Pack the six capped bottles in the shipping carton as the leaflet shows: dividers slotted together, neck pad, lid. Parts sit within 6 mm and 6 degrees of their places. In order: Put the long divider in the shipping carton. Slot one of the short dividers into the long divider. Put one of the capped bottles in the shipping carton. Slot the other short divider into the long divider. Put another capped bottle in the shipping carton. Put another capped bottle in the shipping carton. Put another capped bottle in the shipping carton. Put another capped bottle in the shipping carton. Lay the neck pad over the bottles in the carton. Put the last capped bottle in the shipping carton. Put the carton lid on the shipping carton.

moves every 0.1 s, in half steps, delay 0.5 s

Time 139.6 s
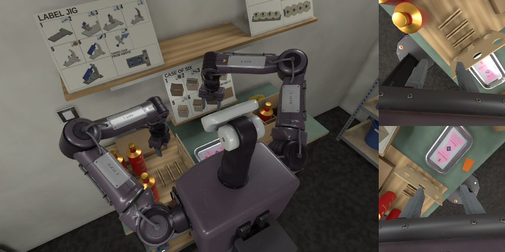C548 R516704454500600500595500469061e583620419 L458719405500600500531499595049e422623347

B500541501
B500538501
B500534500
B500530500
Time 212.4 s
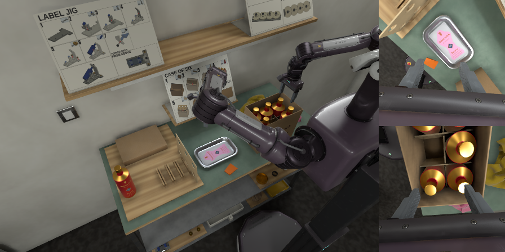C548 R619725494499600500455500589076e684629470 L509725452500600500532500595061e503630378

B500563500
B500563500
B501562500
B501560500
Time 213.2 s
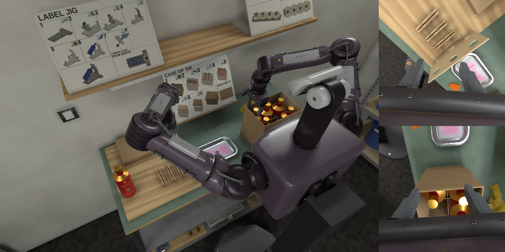C548 R570724469499600500455500589076e634629445 L460725427500600500532500595061e453630354

B500546500
B501542500
B501538500
B500533500
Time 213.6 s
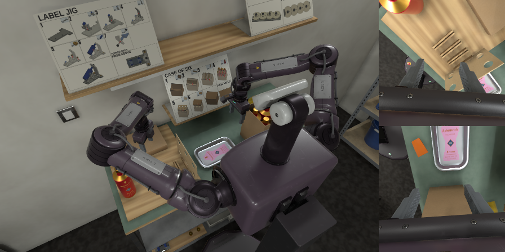C548 R549724459500600500455500589076e617629437 L439725417500600500532500595061e436630345

B500528500
B500523500
B500517500
B500512500
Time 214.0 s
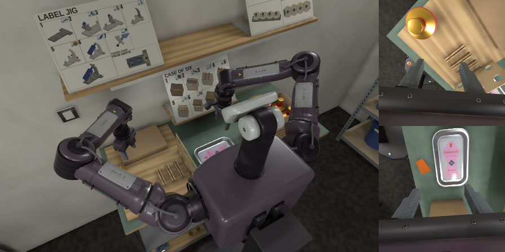C548 R528724448500600500455500589076e594629426 L418725406500600501532499595061e414630334

B500507500
hold
hold
hold
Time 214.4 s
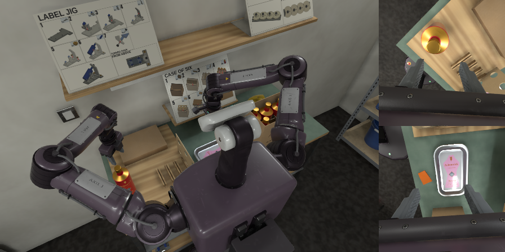C548 R518724443500600500455500589076e585629421 L408725401500600501532499595061e404630329

hold
hold
hold
hold
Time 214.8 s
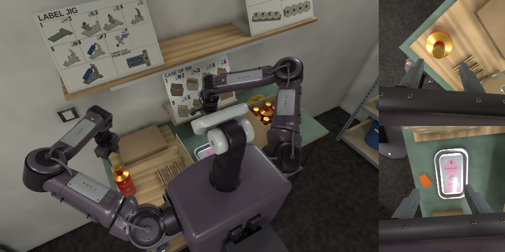C548 R516724442500600500455500589076e583629420 L405725400500600501532500595061e403630329

hold
hold
hold
hold
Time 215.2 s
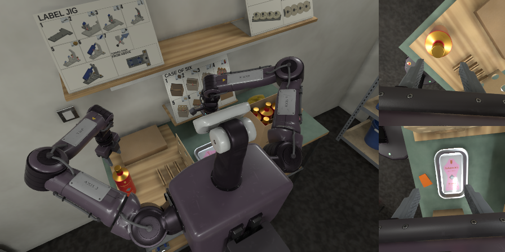C548 R516724442499600500455500589076e583629420 L406725400500600500532500595061e403630329

R500500496499500502500 L502500496
R498504495498500506500 L502502496
R496510494495500511500 L502506496
R496514494494500515500e525532506 L502508494e495516507
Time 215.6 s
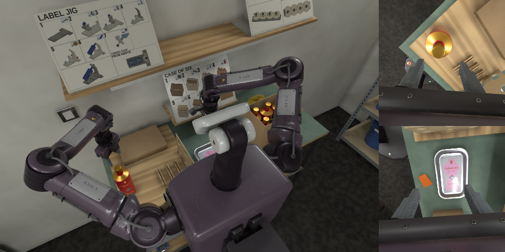C548 R516724442499600500455500589076e583629420 L406725400500600500532500595061e403630329

R494518493491500520500 L502512494
R492522492487500525500 L502516496
R489526491486500529500 L502520496e496518509
R487528490484500532500 L501522494500498500500
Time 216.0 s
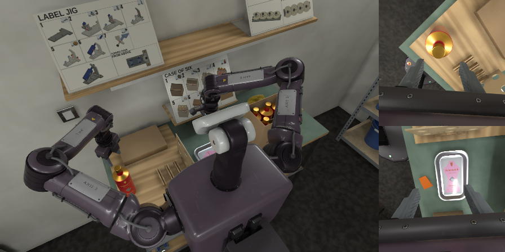C548 R515725442496600498455500589076e584629420 L406725400500600500532500595061e403631329

R486528487484500532500 L501520494
R485526489486500533500 L501520494
R487526490486500533500 L501520494
R489524489484500532500 L501518494e499518508
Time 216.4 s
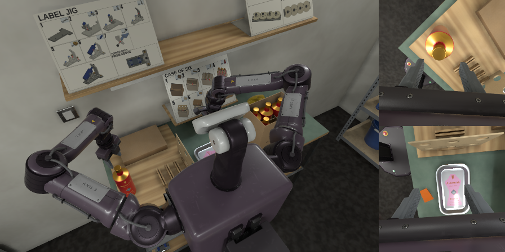C548 R513730441480598490455500589076e592637421 L406729400500600500532500595061e402633328

R488524486484500532500 L499514493
R488526488485500531500 L498510495500498500500e497518507
R488526488485500531500 L499506497
R489528491484500532500 L501506498
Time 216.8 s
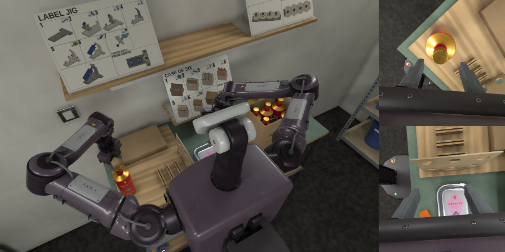C548 R510737439457588478455500589076e602646419 L406734399500600500532500595061e400636329

R489530491486500533500
R489532491486500533500
R489534491484502532500
R486534492484502532500
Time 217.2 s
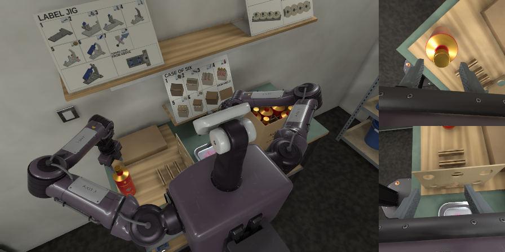C548 R507743436436569467455500589076e607657417 L405737398500600500531500595061e399640329

R487536490484500532500
R489536491484500532500
R489536491485500531500
R489534491487502529500
